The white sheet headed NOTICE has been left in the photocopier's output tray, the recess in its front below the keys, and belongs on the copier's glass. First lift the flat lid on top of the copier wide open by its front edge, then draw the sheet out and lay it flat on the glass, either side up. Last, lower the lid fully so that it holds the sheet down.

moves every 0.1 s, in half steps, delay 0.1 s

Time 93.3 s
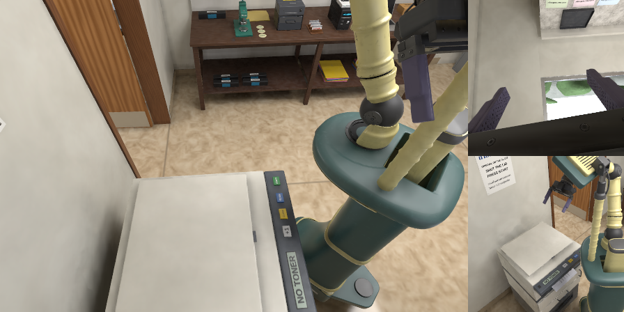C551 R567558307513563424597509524110e569548425

hold
R497508497
R492522494500500500495
R481544490500502503500
R471568488501502504496
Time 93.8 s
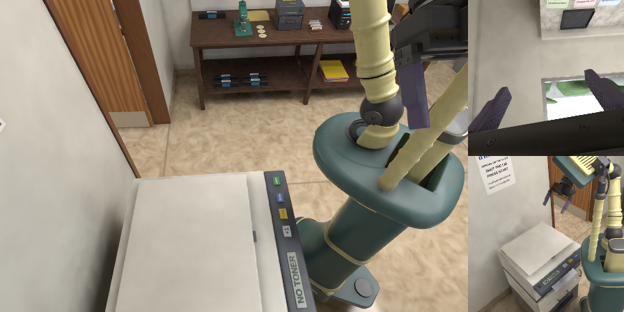C551 R565563305512563424597510524105e567548425

R466590485500502506500
R462604480500504506495
R459614483498506507500
R457620487498506507496
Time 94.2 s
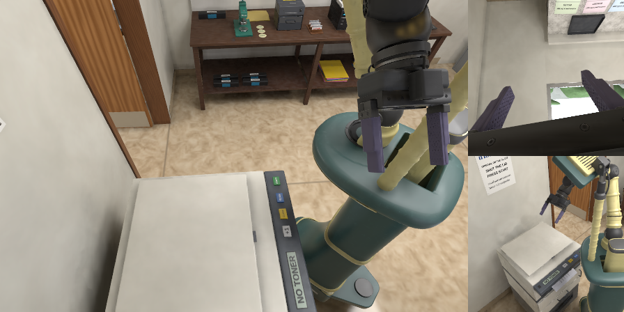C551 R557584301508563423597514521096e563550425

R458622494498506507500
R456622498497508508495
R457620503497508508500
R458622507497508508494
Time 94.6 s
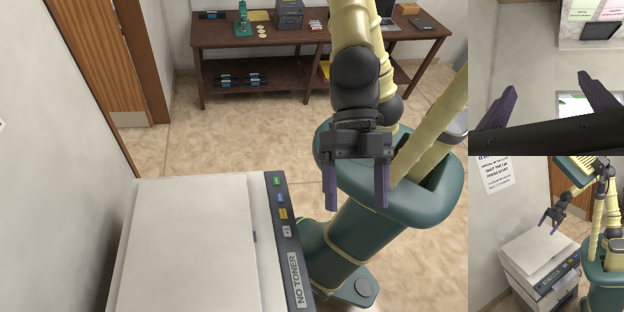C551 R548611301501562421597520516087e559552422

R456620514497510508500
R457616521499510508495
R461610526502510509500
R463604527502512509495
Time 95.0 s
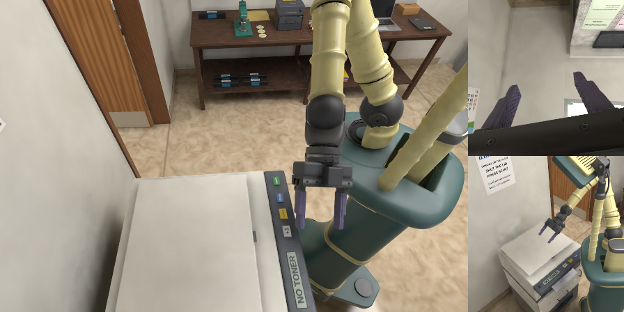C551 R539636305492561421596525510076e554553413

R462602530505514509500
R459604533509514511494
R461606534513516512500
R463612537516518512500e462530417
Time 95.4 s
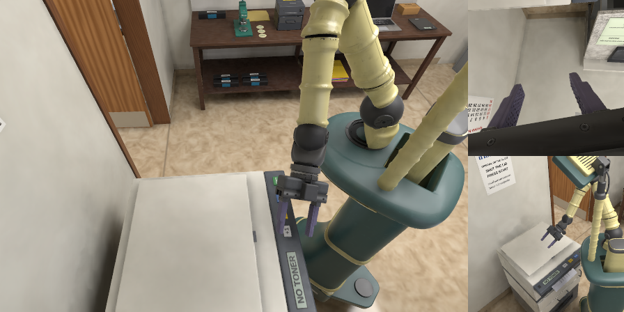C551 R530659311480563425595532502065e549555398

R466616540522520516494e458542409
R469622543529522518500
R474624546534522521493
R478624551539524524500
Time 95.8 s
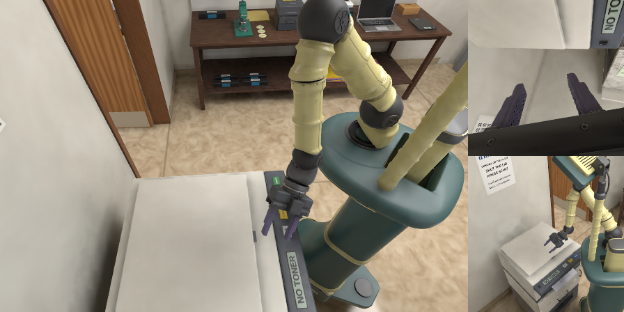C551 R524684320462572442590544495052e540567376

R483622557545524527495
R487618559546524529500
R492608555546522529495
R495596549543518529500
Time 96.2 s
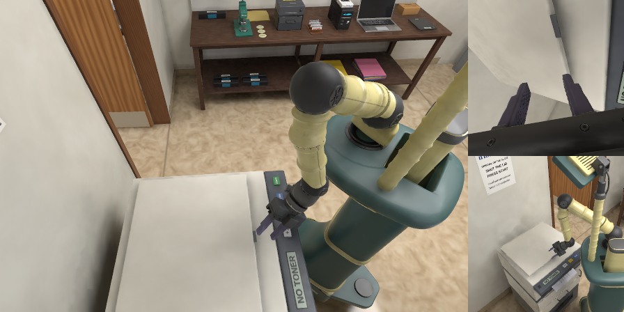C551 R520711334437575478577564500042e538588347

R500574540535514525500e522604404
R502548530526512517500e520574438
R503526519515508511500
hold
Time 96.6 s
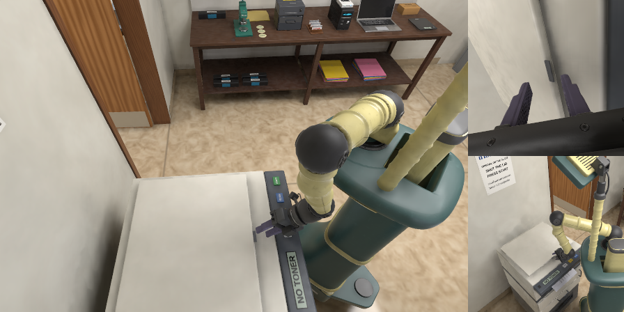C551 R520720339428569493569572506042e542605332

R501502502503500500503
R500502500502500499500
R500500500500500500497
R502500499
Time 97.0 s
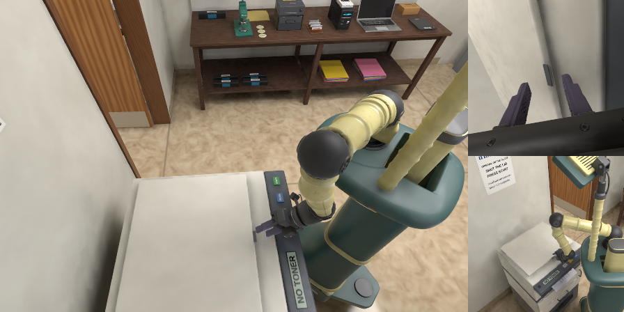C551 R520721339428569494569572507043e542605332

hold
hold
hold
R493506498500502503500
R486512496498502507500
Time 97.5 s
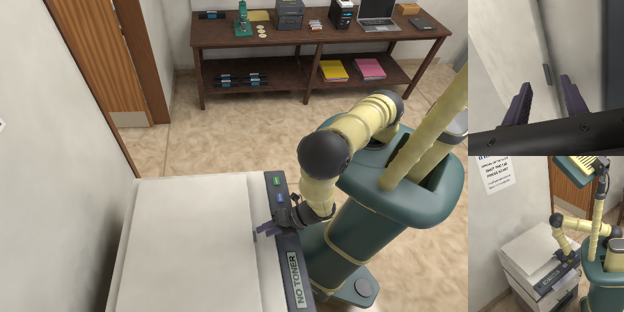C551 R520721339427568494568573506040e542606331

R478518496496500511500
R470522497498500515500
R468518496499500511500
R469510498499500508500
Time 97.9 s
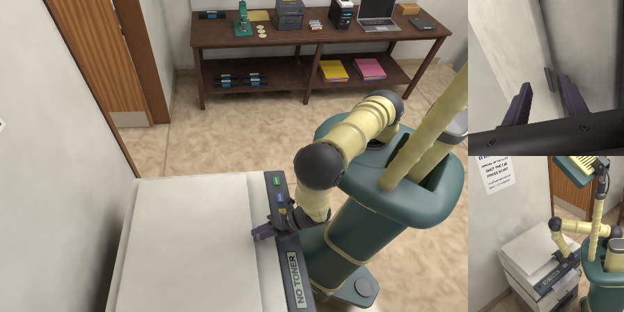C551 R514725338422562493561579505040e541614329

R476496500500500503500
R489484499500500497500
R494470500500500494500
R494458500500500494500
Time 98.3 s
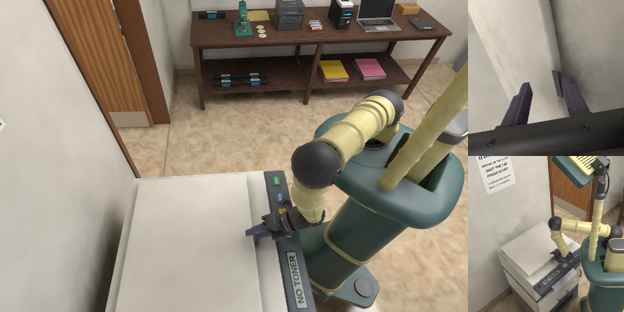C551 R511723338422563494562578506041e540610331

R493442501500500494500
R492428499500500494500
R486414499
R480402499500500500500
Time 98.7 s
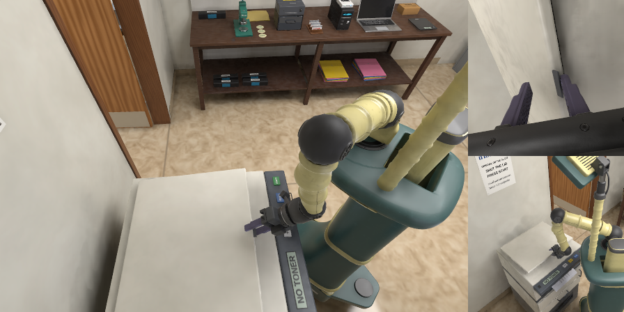C551 R509710338425566494566575506042e543593337

R472392498
R466386498
R459384496498500507500e548402559
R455388497499500508500e547416557
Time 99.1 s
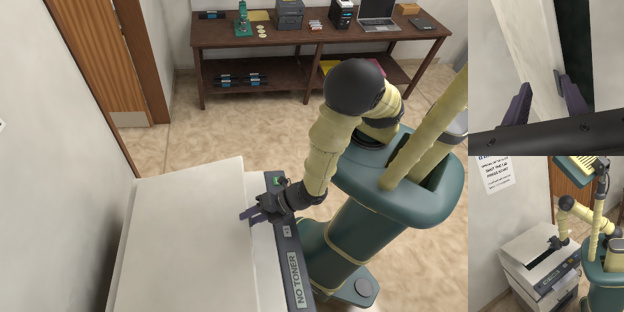C551 R504687337425566494566575506041e553570349

R448390495498500510500e549426556
R442390495496498511500
R435392495498498513500
R429396495499500514500
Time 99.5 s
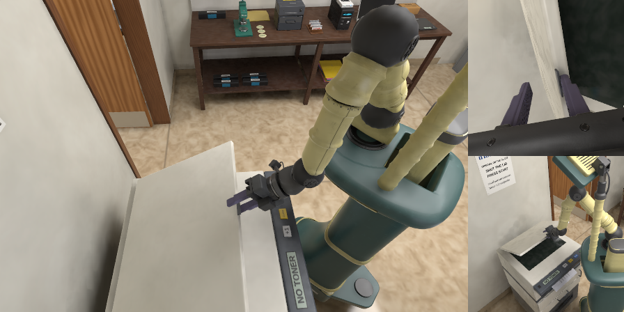C551 R492662336421561493561579506041e563556360

R428400494498500515500
R424402492497500518500
R418406491497500518500
R416408491497498518500
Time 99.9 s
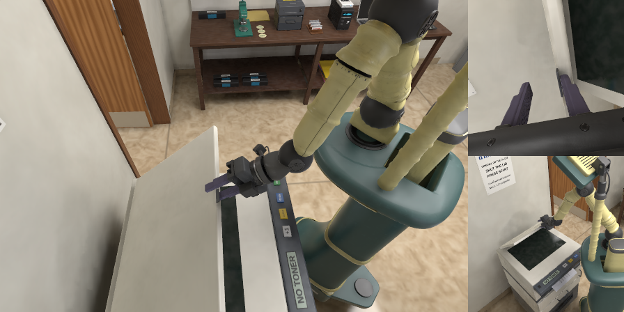C551 R479645335416554492554584505041e568551365

R411414490497500518500
R409418489499500520500
R404424490499500520500
R400432492499500520500
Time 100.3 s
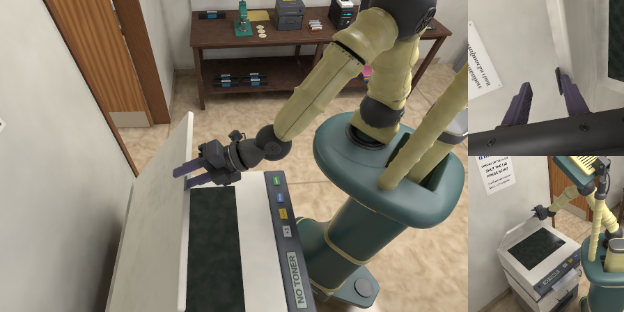C551 R461628334410544491544590504041e566552366

R403440492499500520500
R410450494499500517500
R422464496499500514500
R436474497499498511500
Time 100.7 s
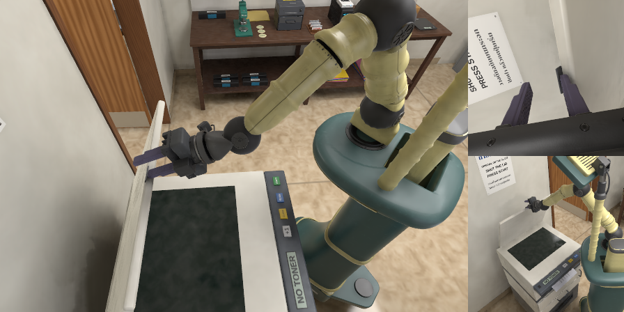C551 R443618332406534491534594503041e559556364

R455482497499498508500
R470488499
R493492501
R515494502499498498500
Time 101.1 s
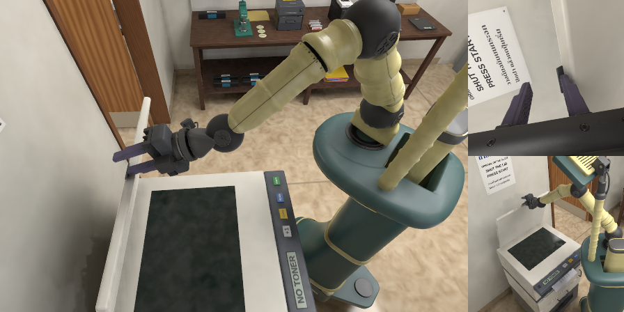C551 R437615332405531490531595503041e556558364

R535492504499494496500
R549492505498492494500
R551494504498492494500
R542496503499492493500
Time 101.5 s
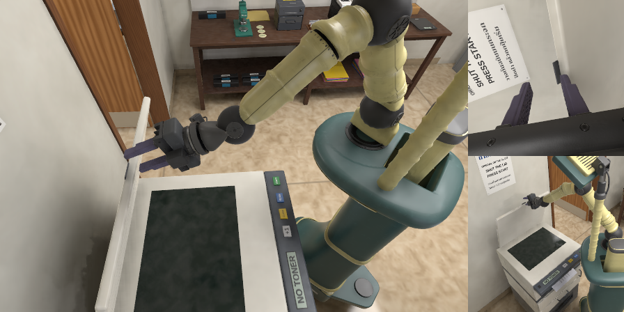C551 R446613333407534485534594503040e562553370

R524498500
R508498501
hold
hold
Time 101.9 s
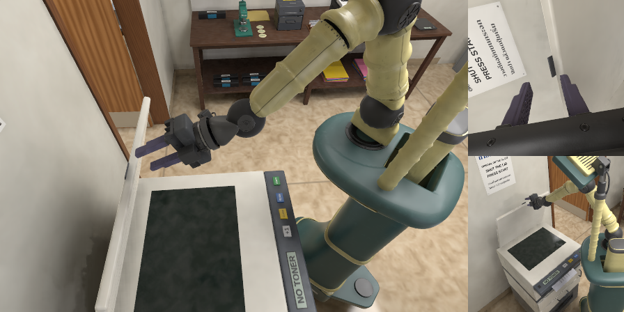C551 R449613333408536483536593504040e564551371

R500502500
R500508500e498510504
R500520500e498522504
R500530500e500532503
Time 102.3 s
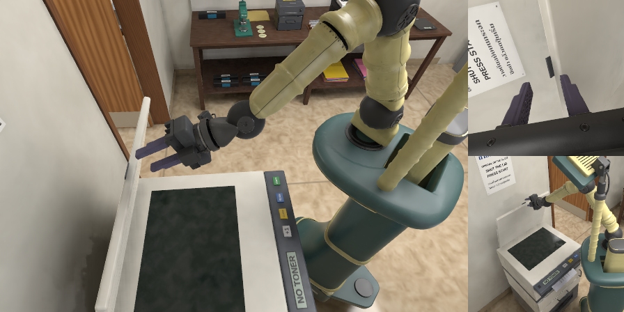C551 R449615333408536483536593504040e564553372

R501538502e500538500
R501548502e497544500
R500554500e494546500
R500548500e497544500
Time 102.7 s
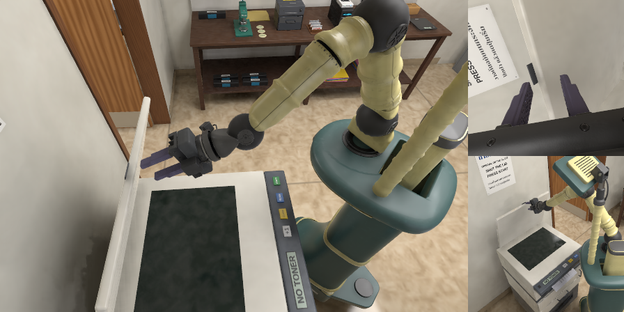C551 R449627333408536483536593504040e563562372

R500540500e500542500
R502538499e500542500
R502542499e500542500
R500544500e499542498
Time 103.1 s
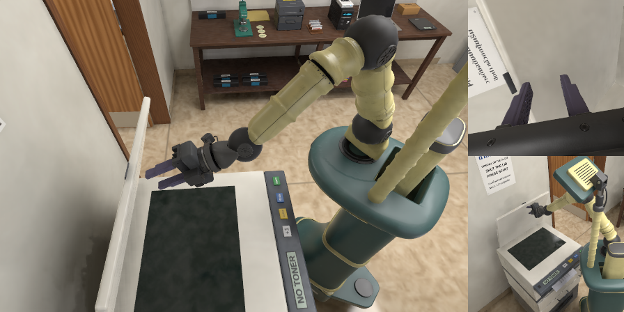C551 R449635333408536483536593504040e563571372

R500540500e500540500
R500540500e500540500
R500538500e500540500
R500538500e503540500
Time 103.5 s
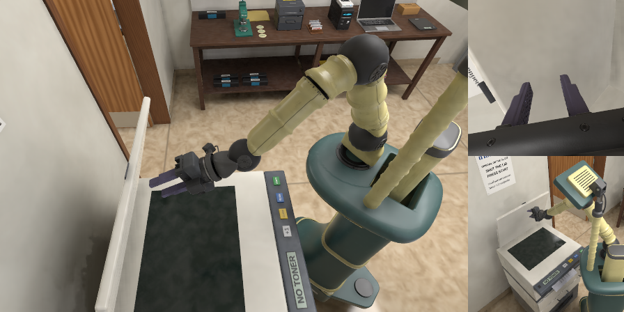C551 R449644333408536483536593504040e563580372

R500536500e503540500
R501538502e501540502
R500540500e500540500
R500542500e500542500
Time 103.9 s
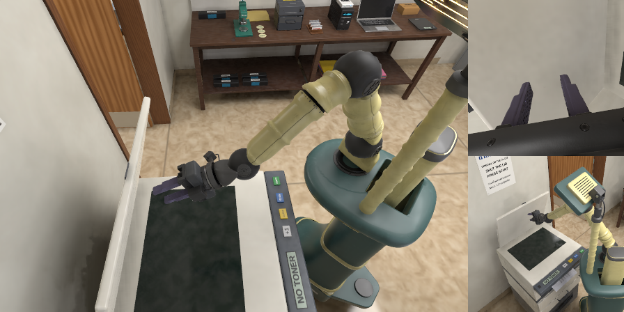C551 R449652333408536483536593504040e563589372

R502542499e500542500
R501542502e500542500
R500540500e500542500
R500538500e501542502
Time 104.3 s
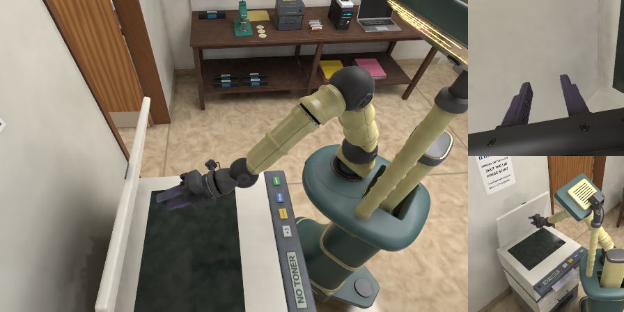C551 R449661333408536483536593504040e563598372

R500532500e506540500
R500522500e506530500
R502510499e503514500
R501502502e500502500
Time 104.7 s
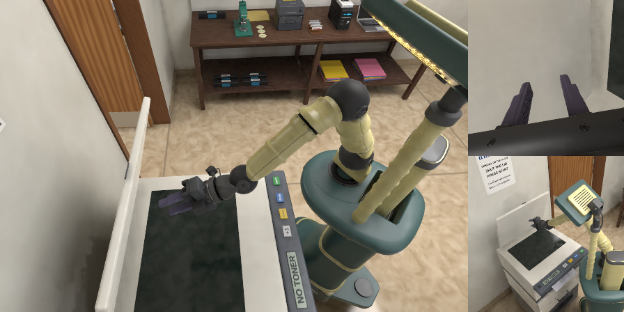C551 R449666333408536483536593504040e564604372

hold
hold
R500504503
R506514522503500497500
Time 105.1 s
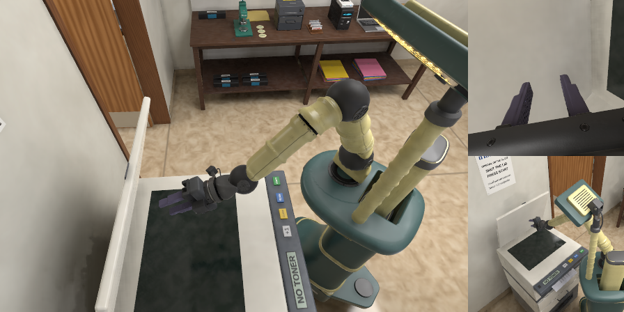C551 R449667333408536483536593504040e564604372

R512530545506498492500
R523546573511496488500
R533560596514494485500
R538568608514494483500
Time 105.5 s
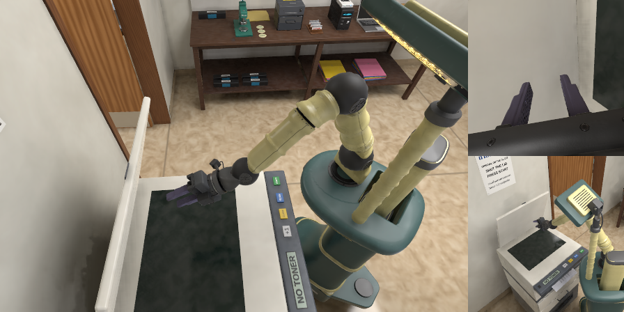C551 R454676348412544484543590511040e564602380

R539568612514496483500
R540570611515496484500
R542572609515494484500
R545572609512494484500
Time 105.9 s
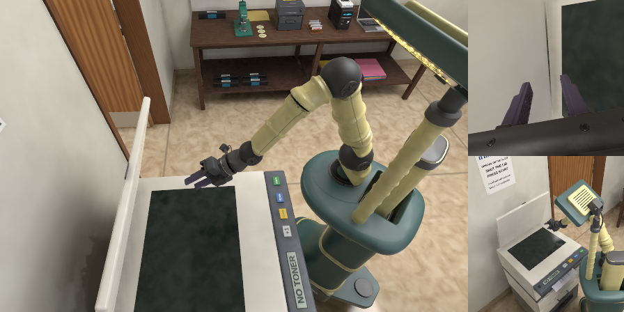C551 R462691371418556486553582523040e562601393

R545572609511496485500
R548570607511494488500
R551572604509494486500e483514575
R554574602505494488500
